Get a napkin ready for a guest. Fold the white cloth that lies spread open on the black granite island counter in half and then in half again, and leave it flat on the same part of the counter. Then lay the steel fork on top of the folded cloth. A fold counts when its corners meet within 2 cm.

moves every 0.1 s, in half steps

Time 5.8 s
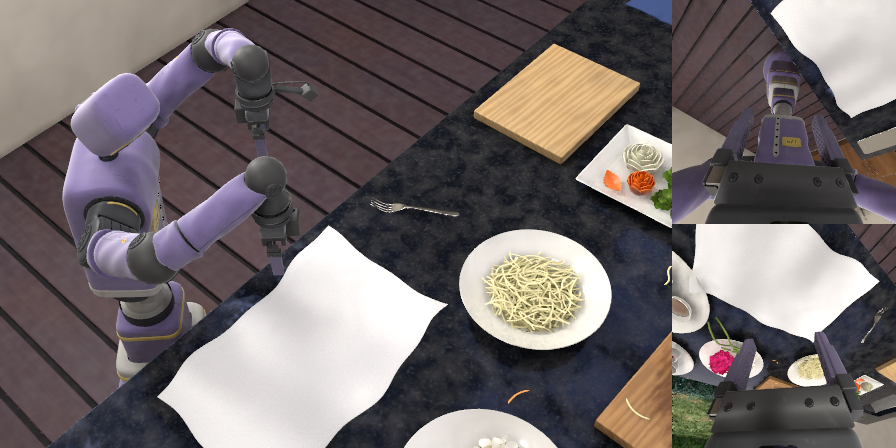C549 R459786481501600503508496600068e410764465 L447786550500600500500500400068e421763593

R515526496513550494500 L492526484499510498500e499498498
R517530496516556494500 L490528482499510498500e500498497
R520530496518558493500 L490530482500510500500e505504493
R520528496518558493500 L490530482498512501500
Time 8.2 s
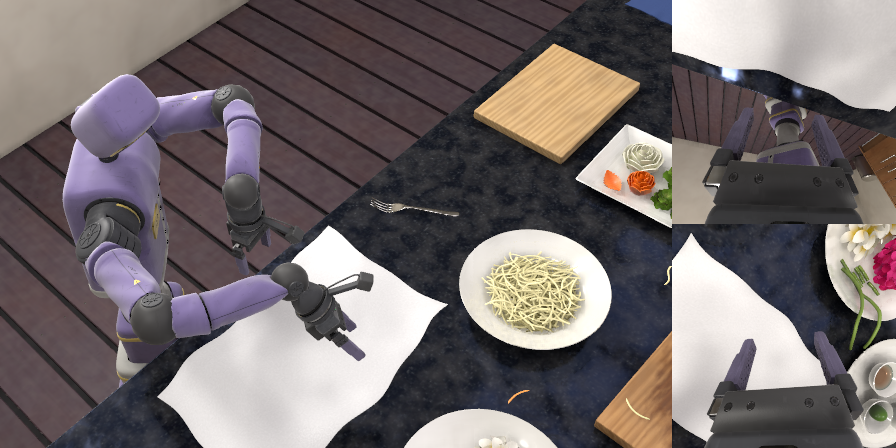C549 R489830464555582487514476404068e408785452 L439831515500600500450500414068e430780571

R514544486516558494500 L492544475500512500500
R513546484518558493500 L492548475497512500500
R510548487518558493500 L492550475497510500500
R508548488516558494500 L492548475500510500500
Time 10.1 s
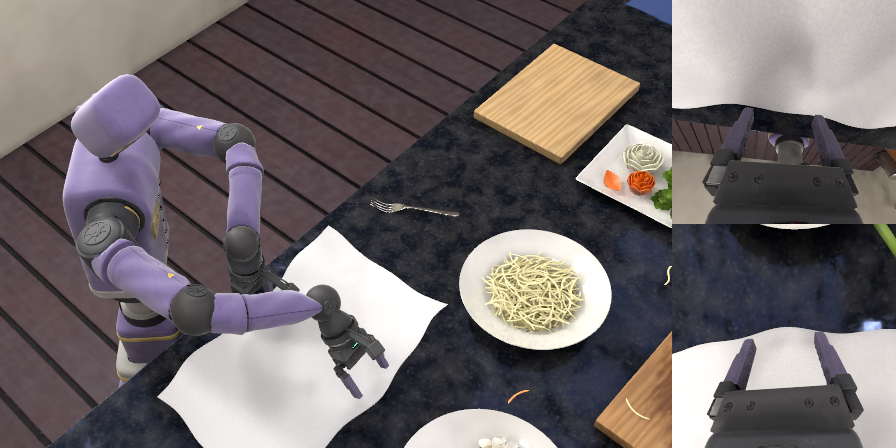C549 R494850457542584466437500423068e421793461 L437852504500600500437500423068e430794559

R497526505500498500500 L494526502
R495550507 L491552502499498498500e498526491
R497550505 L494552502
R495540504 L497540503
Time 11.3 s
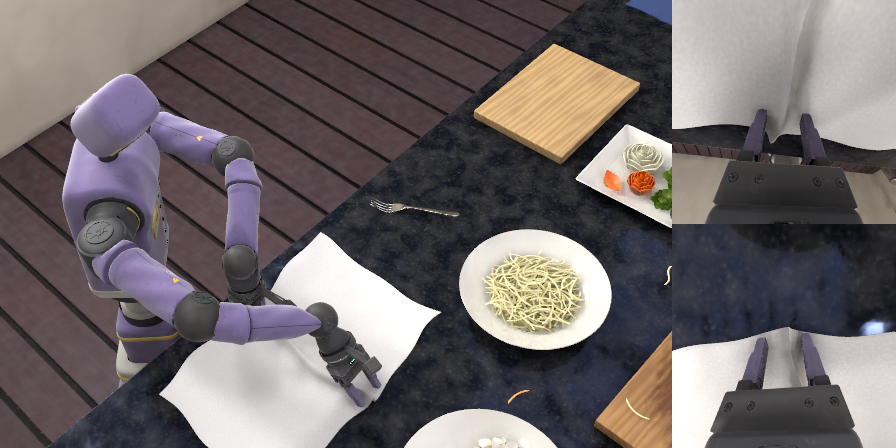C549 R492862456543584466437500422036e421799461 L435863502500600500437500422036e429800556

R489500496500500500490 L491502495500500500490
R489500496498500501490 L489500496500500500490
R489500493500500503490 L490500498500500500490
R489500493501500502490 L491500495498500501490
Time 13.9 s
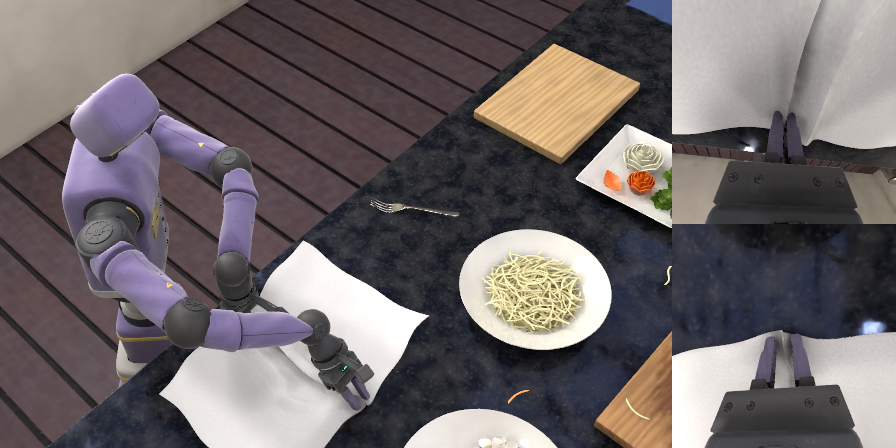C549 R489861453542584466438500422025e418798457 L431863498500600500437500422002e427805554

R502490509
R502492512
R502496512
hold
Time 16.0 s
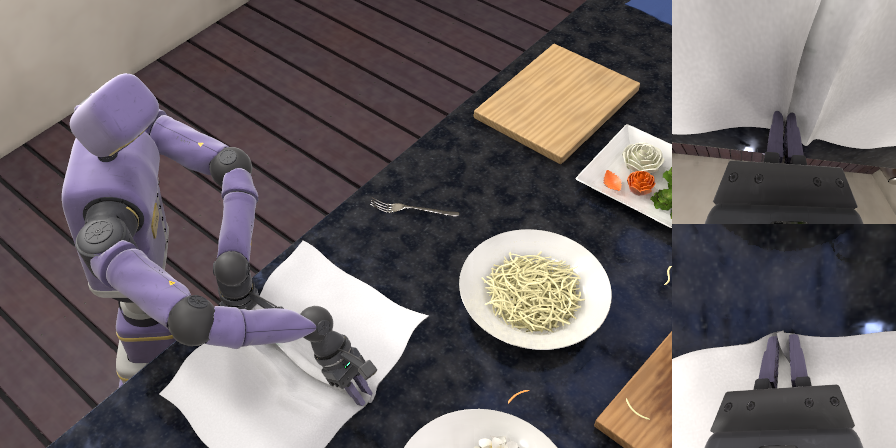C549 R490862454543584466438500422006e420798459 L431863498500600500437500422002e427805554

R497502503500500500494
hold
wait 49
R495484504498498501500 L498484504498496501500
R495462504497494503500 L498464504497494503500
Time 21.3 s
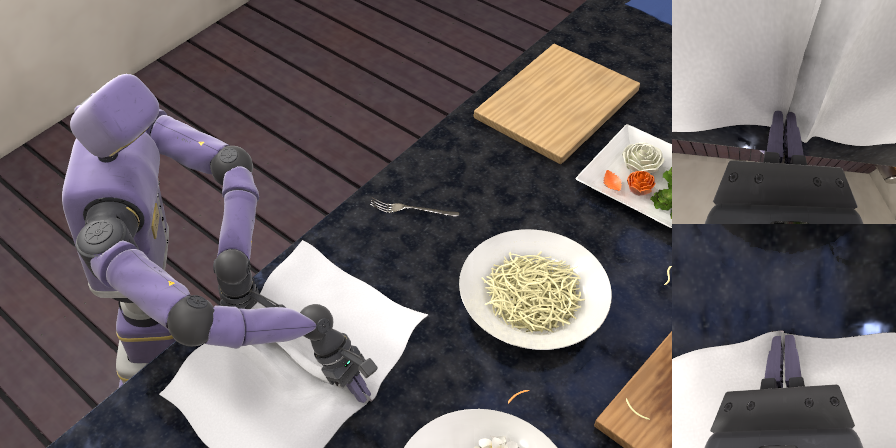C549 R490860455543584466439499421003e420798459 L432861498500600499439499421002e428804554

R496440501495496504495 L495442504495496504500
R493424501494498505500 L494426505494498505500
R490414500491500508500 L493416504491500508500
R487408497489504509500 L490410503489502509500
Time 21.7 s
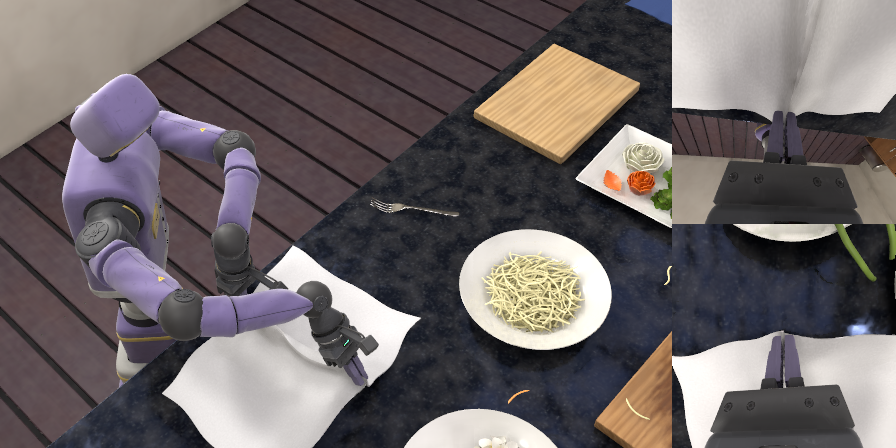C549 R489843454539584462440492421003e417791457 L431844499495600493440491421002e429797558

R486406499488504510500 L490408503488502510500
R483408498485502510500e501460514 L487406500486502511500
R475410495486500509500e496456511 L479408497485502510500
R468410493486500509500e488464505 L468412493485500510500
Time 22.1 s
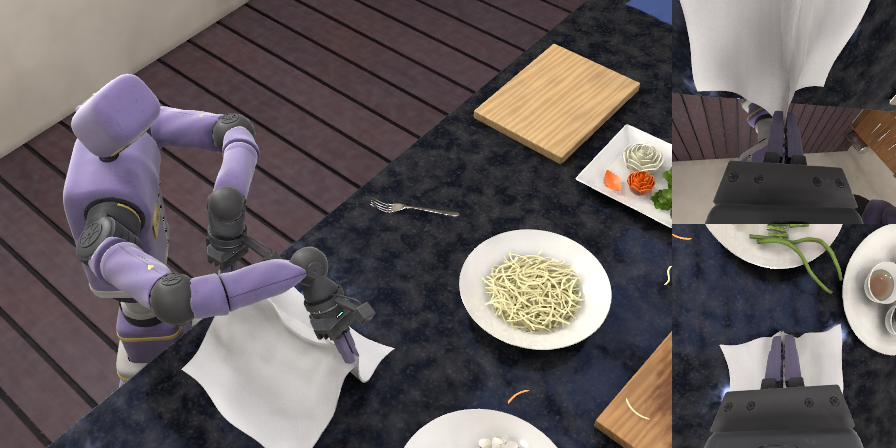C549 R485823453533582454440480422003e416782458 L428824498488598483440479423002e430790561

R458414490488500510500 L454418489486498511500e492468496
R450420490488500510500 L446422485485498513500e491468495
R446428488489500509500 L442428483485498513500
R444434489489498509500 L439434483485498513500
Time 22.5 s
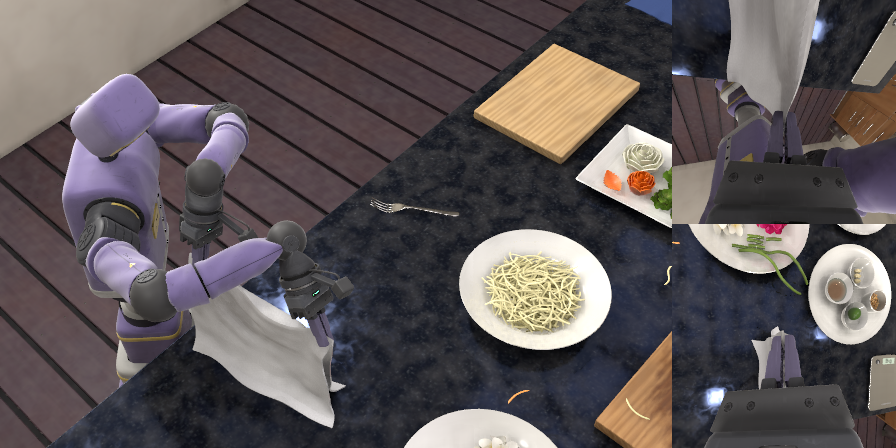C549 R475806450528580447443470424003e410776456 L416807494479594472444465425002e428782561

R447442489491498508500 L440444484486498511500
R453454490492498506500 L447452486489498509500
R461464493494498505500 L456462487489498506500
R468472496495500504500 L464474491492498506500e492484496
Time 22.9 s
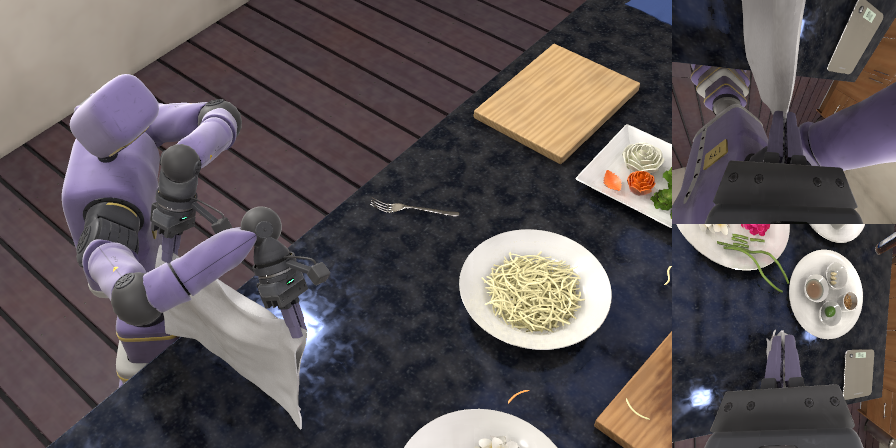C549 R465796448526579444446464424003e403774453 L406797491475590464447456427002e426778558

R482484500497500503500 L479486497495500504500e494488499
R493494501
hold
hold
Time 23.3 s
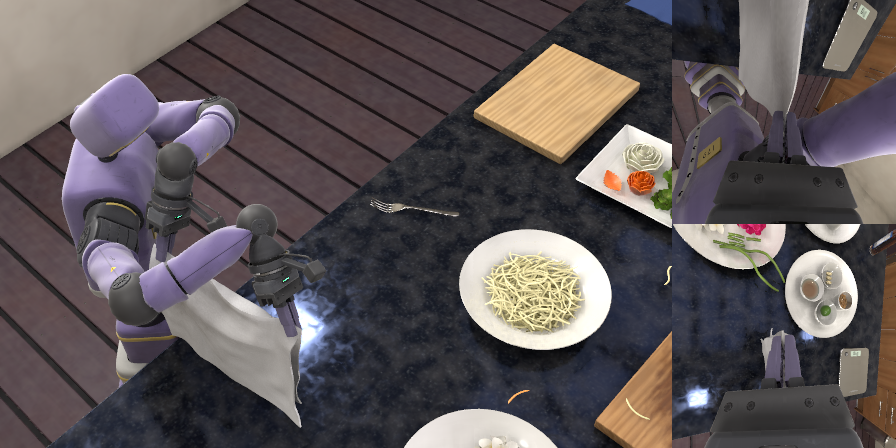C549 R464795447525578443446463424003e402773453 L405796490474589463448455428002e425776559

L497498503
hold
hold
hold
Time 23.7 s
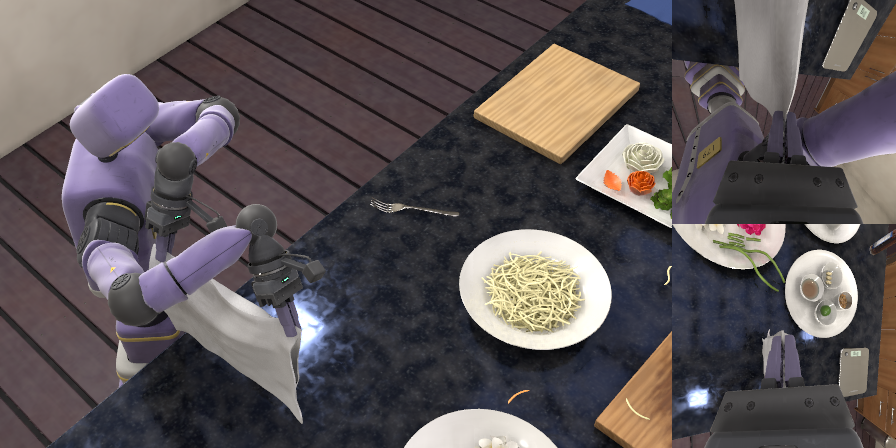C549 R464795447525578443446463424003e402773453 L405796490474589463448455428002e425776558

hold
hold
hold
hold
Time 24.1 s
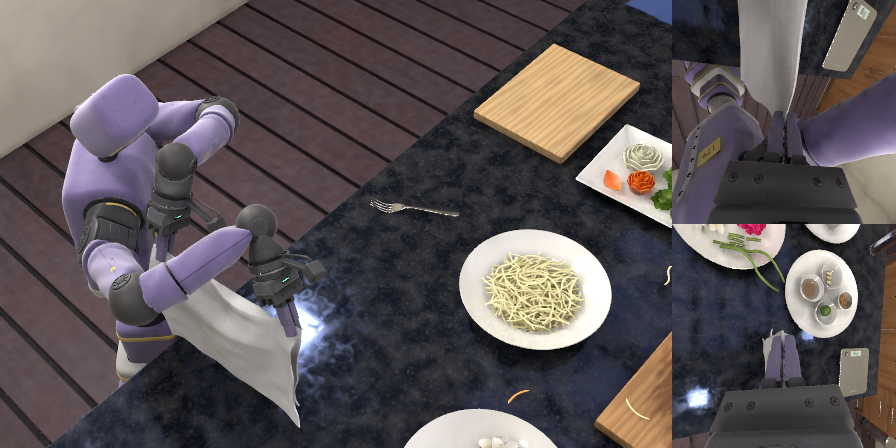C549 R464795447525578443446463424003e402773453 L405796490474589463448455428002e425776558

hold
R499500506 L499502506
R511512522498500501500 L511512522
R523524541496500501500 L523524541
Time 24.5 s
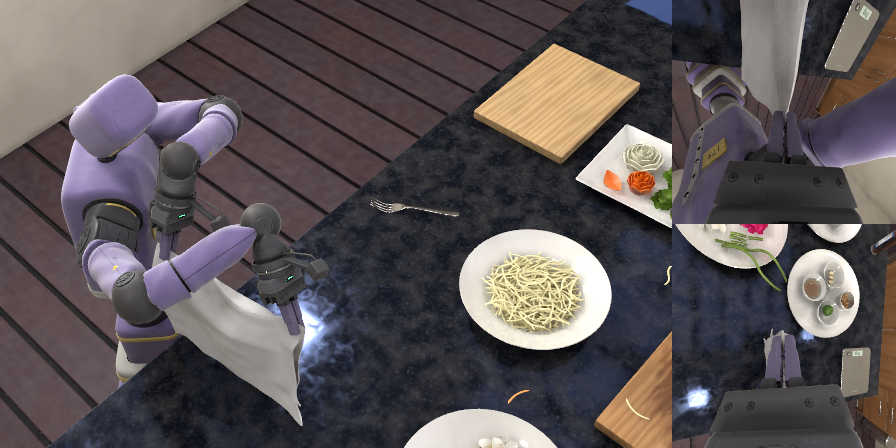C549 R466797450525578442446462425003e404773454 L407798493474589463448454428002e426777561

R535536554494500502500 L535538554502500499500
R538546562495500504500 L539548563504500499500
R539554563 L539552563506500498500
R537556560 L537556560505500496500
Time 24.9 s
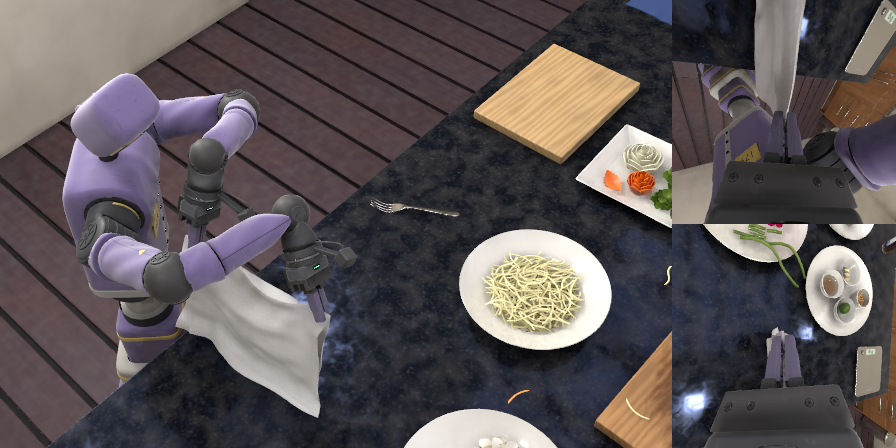C549 R476808463523576440447458427003e415773462 L416809506475590464447457427002e432785573

R536558559 L536560559506500495500
R536562559506498495500 L536562559511500494500
R537564558511498491500 L537564558512500493500
R536566556512500490500e536528540 L536566556514500491500
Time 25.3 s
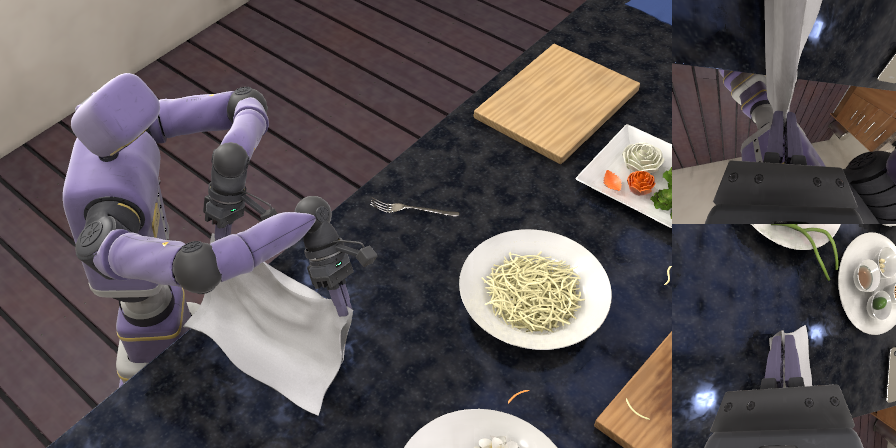C549 R485823476526578444445464424003e424778471 L425824518479593471445464424002e434794585

R533566556515500490500 L536568556514500491500
R533566556515498490500 L536568556512500490500
R536566556512498490500 L536566556512500490500e493522539
R536566556512500490500 L536566556512500493500e492520535
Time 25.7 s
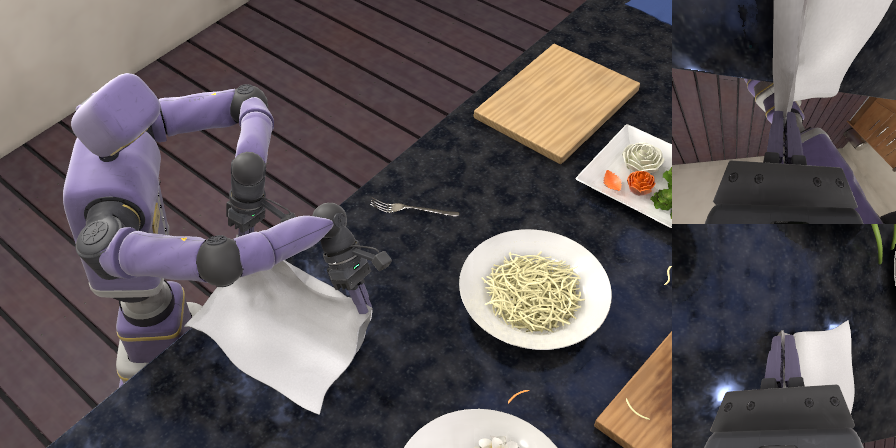C549 R493838488531582452443475421003e431786480 L434840531486597480443475422002e433800594

R535566554512500490500 L536566556511500491500
R533564553511498491500 L535566554511500491500
R530560548511498491500 L530560548511500491500
R524554542509500492500 L526554544509500492500
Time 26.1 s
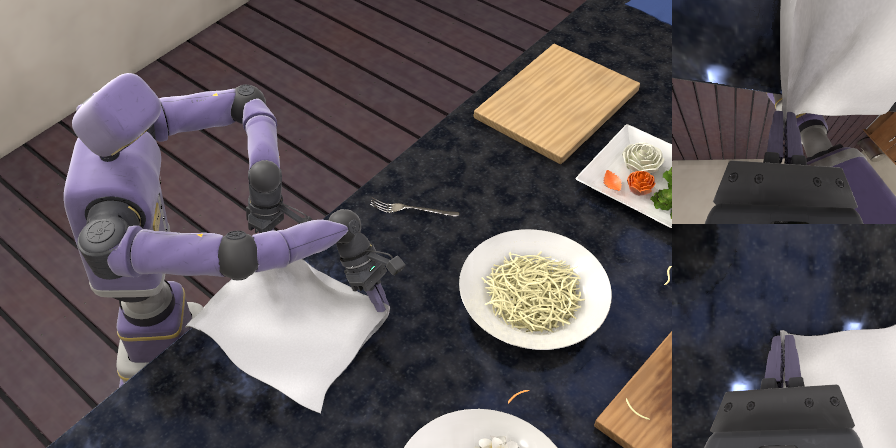C549 R501853499536584458442485420003e436796491 L442854542491599487442485420002e431806601

R520544533508500494500 L521544535508500494500
R514532527505500493500 L516532526506500495500
R506516513503500495500 L507518515
hold
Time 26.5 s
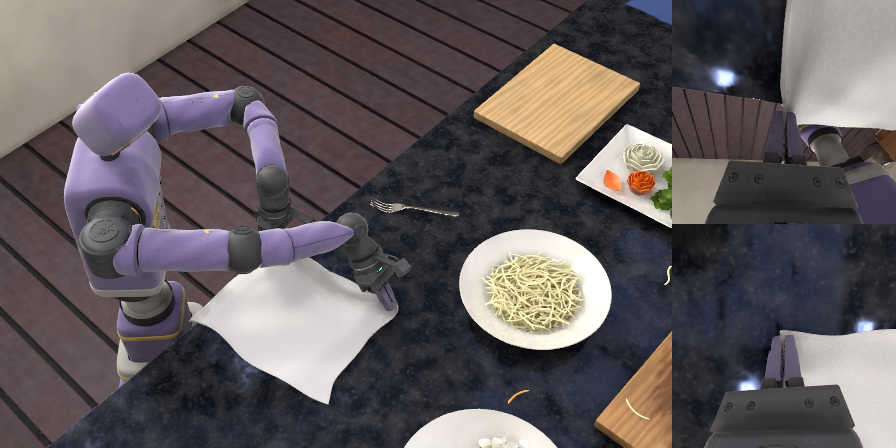C549 R505859504538584461442489419003e436804500 L445860547494599491441489420002e430809604

hold
hold
hold
hold
L499498498
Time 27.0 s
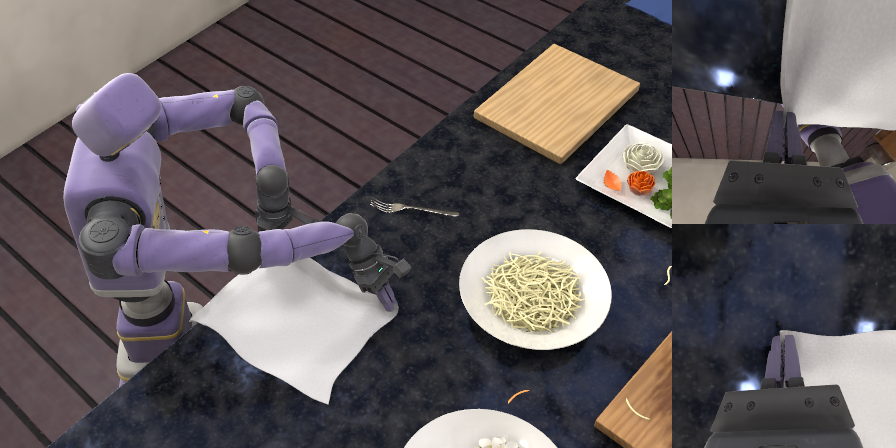C549 R505859504539584461442490419003e436804500 L445860547494599491441489420002e430809604

R489496496 L497498497
hold
hold
hold
hold
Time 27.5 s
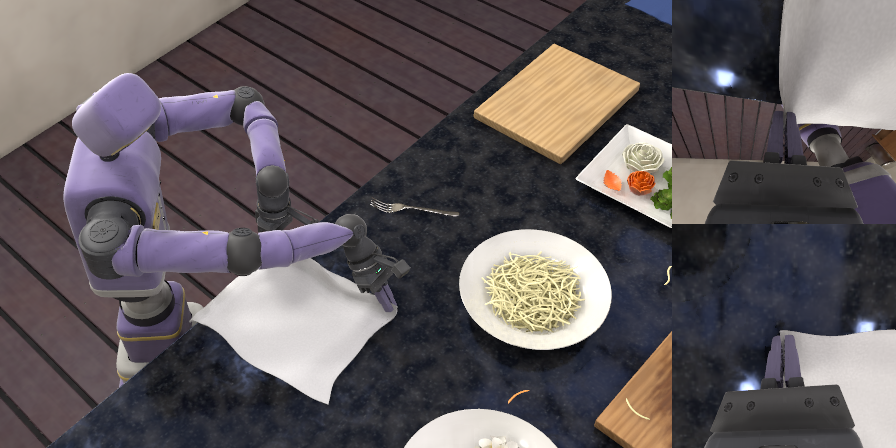C549 R505859503539584461442489419003e436803499 L445860546494599491441489420002e430809603

R494498499500500500515 L497500500502498499514
R494498499500500500512 L497500500502498499512
L497498500500500500500
R492498499
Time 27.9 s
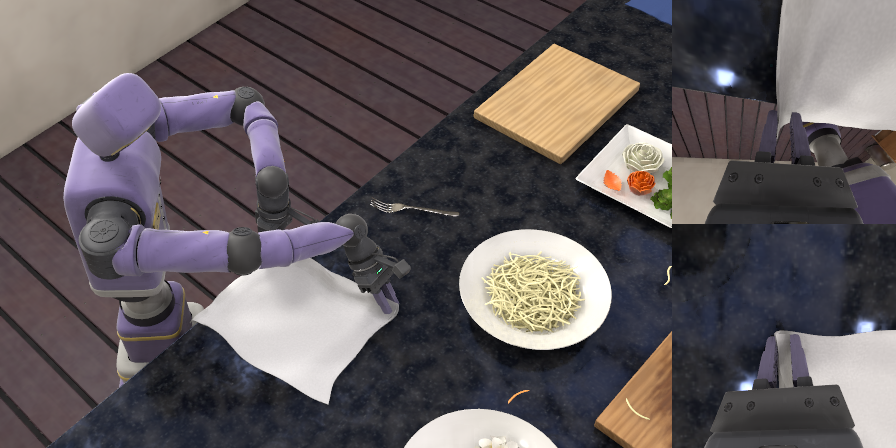C549 R505859503538584461442489419015e436804499 L445860546494599491442489419014e430809603

R492498499500500500518 L498498501500500500518
R497494505 L502496506
R499490514500500500526 L506492513500500500530
R497486521 L510484518
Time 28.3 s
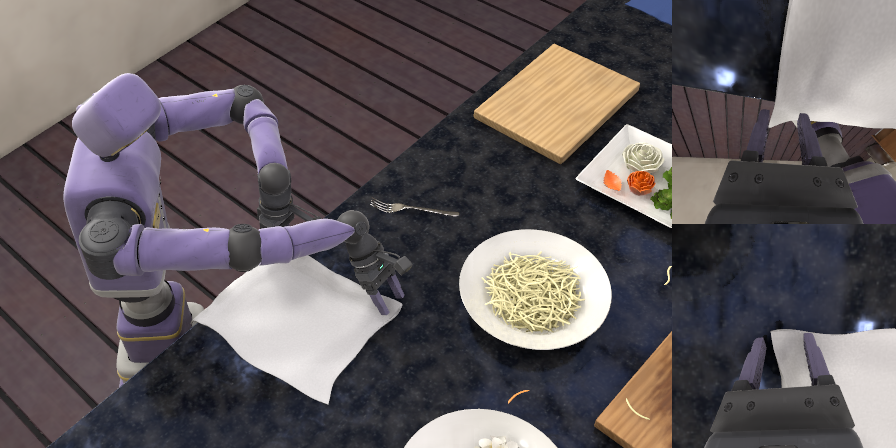C549 R506858505538584461442489419044e436804502 L447859548494599491442489419040e429808604

R494478524499500498506 L510476518500500500518
R486468524 L506464513
R477458522502500499509 L503450510500500500508
R474442516501498502500 L502436506500502500500
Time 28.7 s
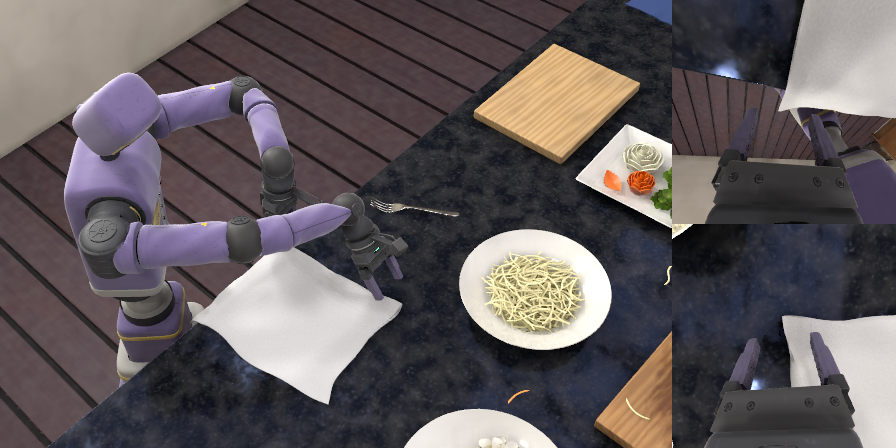C549 R503850511539584461442490419059e437800502 L449850551494599491442489419059e429804607

R475428508500496503504 L502428499502504499504
R460442492501482507500 L510444490500520497500
R436466475501462517500 L519468479500540497500
R424482467501450523500 L523484471502552496500e517488455
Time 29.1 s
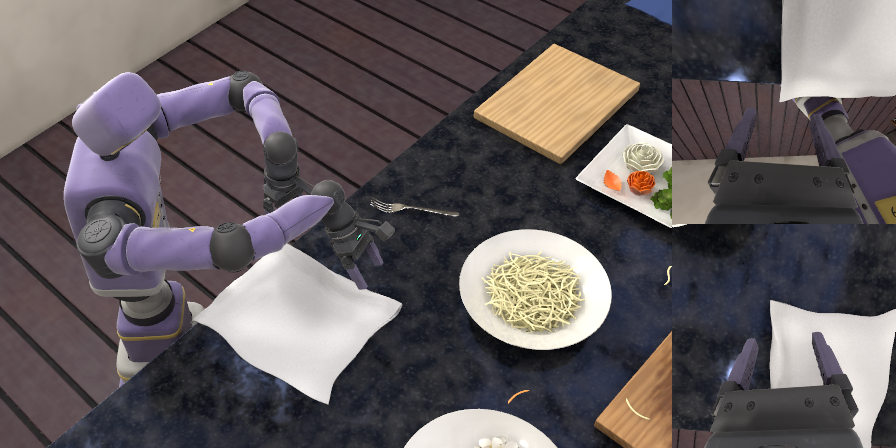C549 R493840509539587469461485409063e434789489 L452839548494600493426490434063e431799603

R425490466501448523504e468474415 L524492470502556496504e514488454
R426494467500446526500 L525494471501556494500
R425496469500446526500 L525496474501556494500
R423500470500446526500 L525500474501556494500
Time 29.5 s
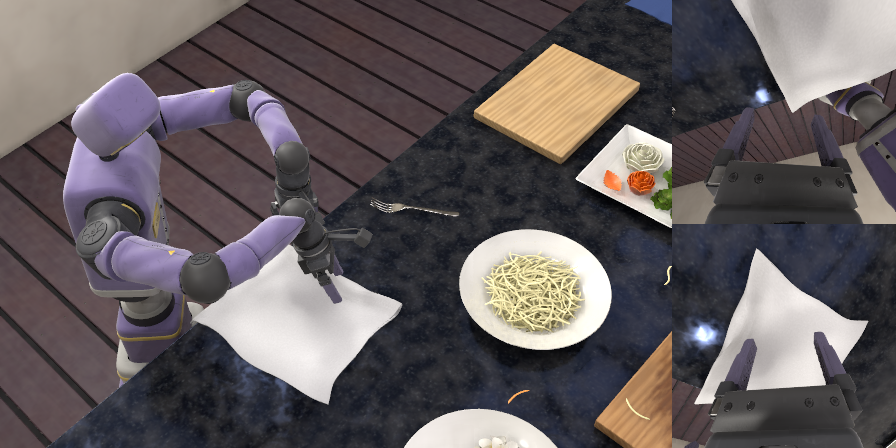C549 R477839502532593484503482402067e426784470 L458838541494600496405493471067e433797594

R422502468500446526500 L527500473499556496500
R420502470500446526500 L527504473499556496500
R420506470500446526500 L525508474501558494500
R420510470499448524500 L525512474501556494500
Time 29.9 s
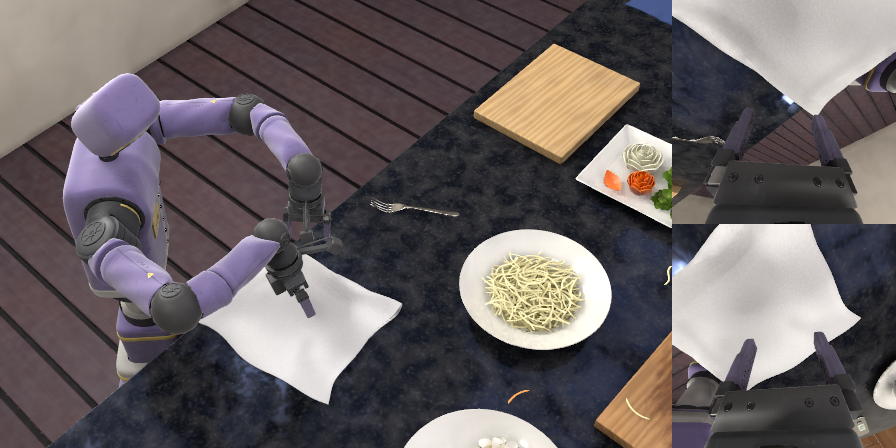C549 R460840495519598495546487412067e415786457 L465840535495600499401496515067e434797583

R420512470499448524500 L525516474499554493500
R427514472501452523500 L523518478499550493500
R436516475501458520500 L520518481501546494500
R445514481500464518500 L516516484501538494500
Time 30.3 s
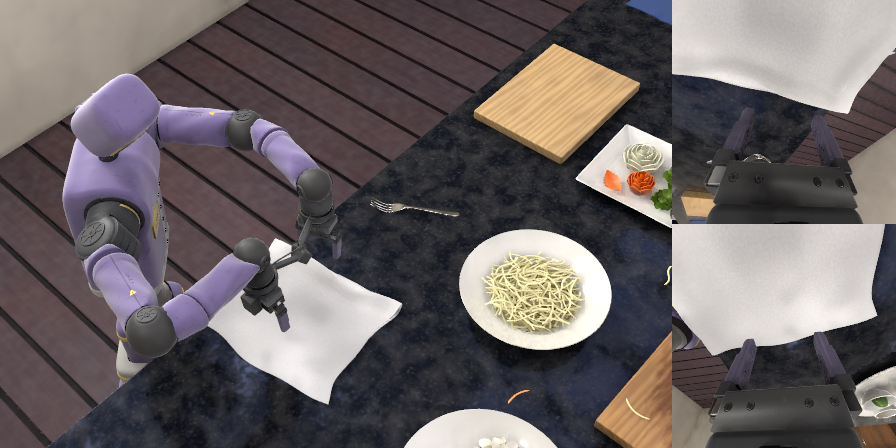C549 R446843488505600500574496433067e405790449 L470843529498600500413498549067e434798573

R456512484499472514500 L511514488499528496500
R471508490499482508500 L505508496500518497500
L498502501
hold
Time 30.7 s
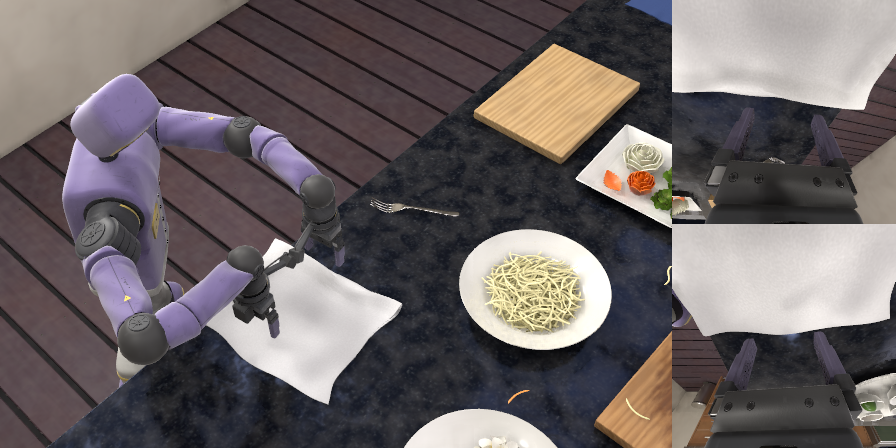C549 R441845486500600500581500442067e402792447 L472845528499600500419499559067e433799569

hold
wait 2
R500498503 L494500505
R501500504 L492500506
hold
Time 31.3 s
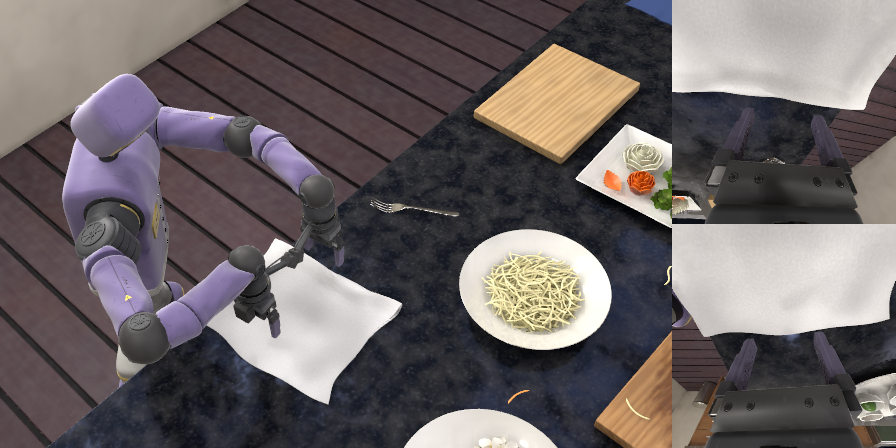C549 R442845487500600500581500442067e403792447 L472845528500600500419500559067e433799570

hold
hold
R501524502e509498505 L495526494
R504552502500502500500 L495552488500502500500
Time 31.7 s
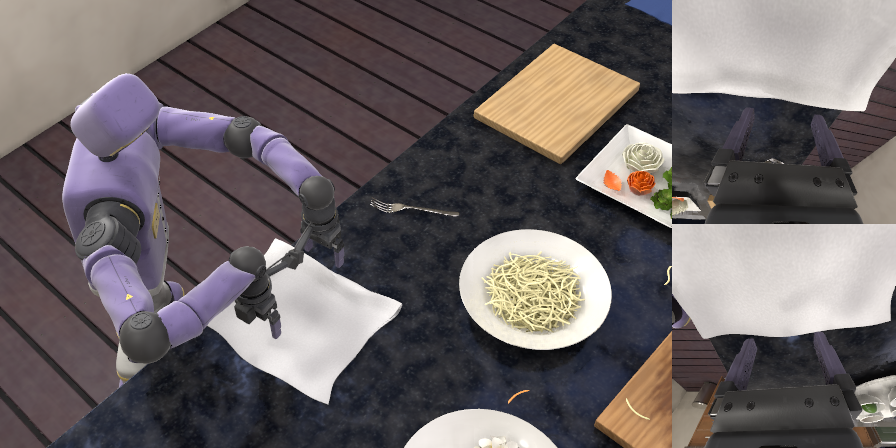C549 R442848487500600500581500442067e403792447 L472848527500600500419500558067e433801569

R503560500 L495560491
R500558500 L495558497
R497548503 L494548502
R497534503 L495536504
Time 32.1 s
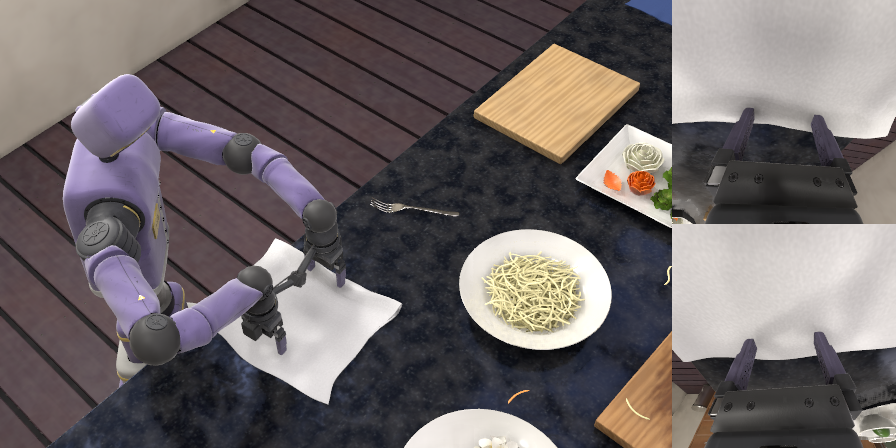C549 R443861486499600500581500441067e406795449 L472861526499600500419499559067e432808566

R497518503 L494518502
R496504501500500500488 L493504504499500498490
L493500504
R496500498500500500490 L492500499500500500490
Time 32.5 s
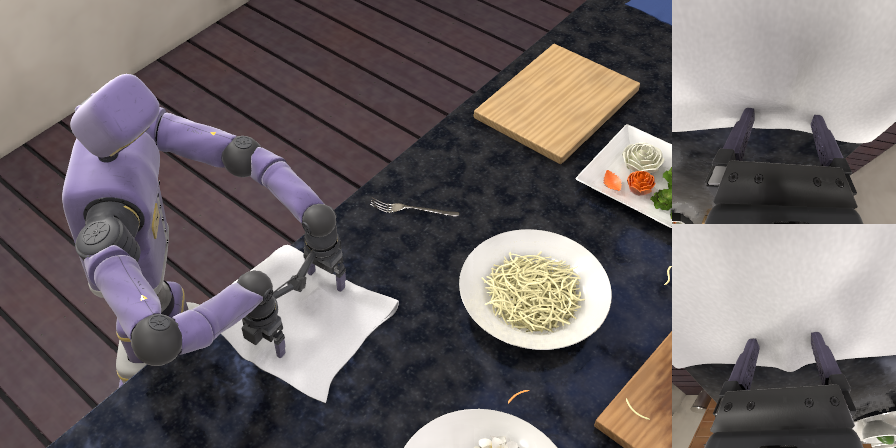C549 R443863486499600500581500441055e406796449 L471863526500600500419500559060e431809566

R493500495500500500490 L490500498500500500490
R492500496500500500490 L490500498500500500490
R492500496500500500490 L490500498498500501490
R493500495500500500490 L490500498498500501490
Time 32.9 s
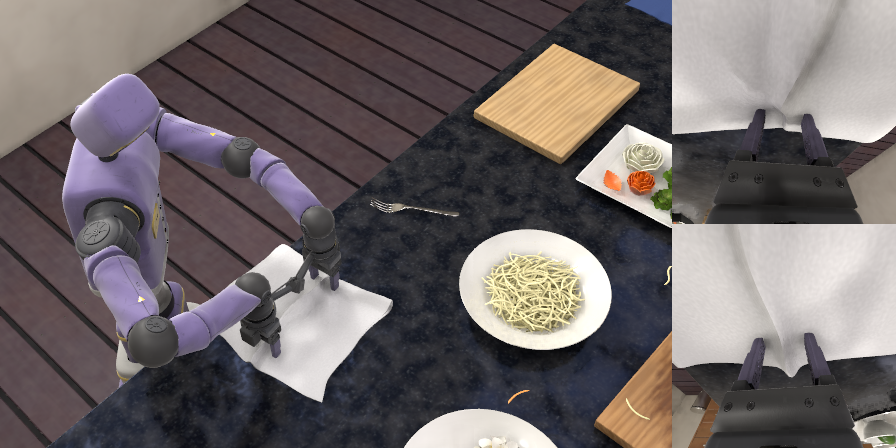C549 R442863485500600500581500441045e405796448 L471863524500600500419500559041e431809565

R493500495500500500490 L490500498500500500490
R493500495500500500490 L490500498500500500490
R493500495500500500490 L490500498500500500490
R492500496500500500490 L490500498500500500490
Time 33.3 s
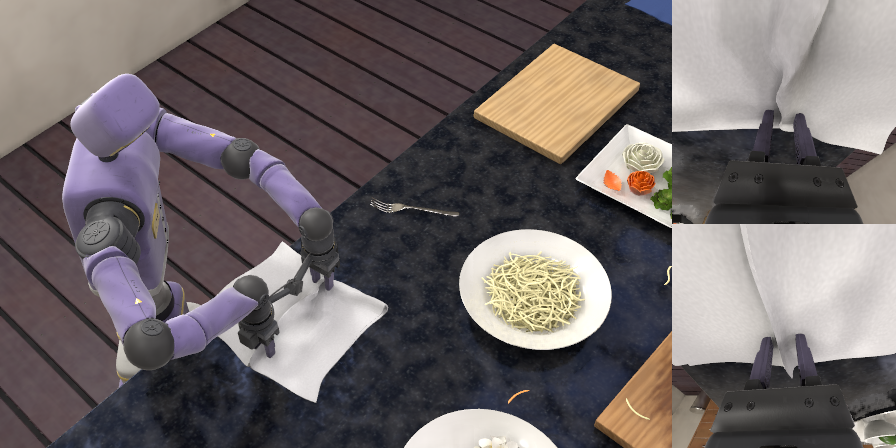C549 R441863484500600500581500441026e403797447 L470863523500600500419500559022e431809564

R492500496498500501490 L490500498500500500490
R493500495498500501490 L490500498498500501490
R493500495500500500492 L490500498498500501493
R493500495500500500494 L490500498500500500495
